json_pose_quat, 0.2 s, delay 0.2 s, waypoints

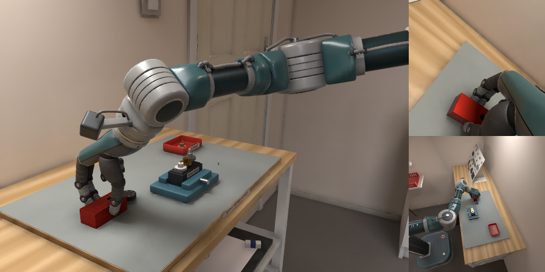R 622 181 36, 0 0 -100, 100 -5 0, 28, tips 15 24 125, 24 68 125, 7 68 125, -10 40 60, -21 40 54. Base. Camera 240 559 318, 44 -85 -30, -88 -47 2
{"arm": {"position": [0.622, 0.181, 0.036], "rotation": [0.000, -0.723, -0.690, 0.001], "gripper": 0.028, "thumb": [0.015, 0.024, 0.125], "index": [0.024, 0.068, 0.125], "middle": [0.007, 0.068, 0.125], "ring": [-0.010, 0.040, 0.060], "little": [-0.021, 0.040, 0.054]}, "base": [0.000, 0.000, 0.000]}

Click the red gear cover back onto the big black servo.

{"arm": {"position": [0.623, 0.182, 0.038], "gripper": 0.014, "thumb": [0.018, 0.057, 0.112], "index": [0.022, 0.049, 0.119], "middle": [0.005, 0.051, 0.118], "ring": [-0.010, 0.041, 0.057], "little": [-0.021, 0.041, 0.052]}, "base": [0.000, -0.001, -0.001]}
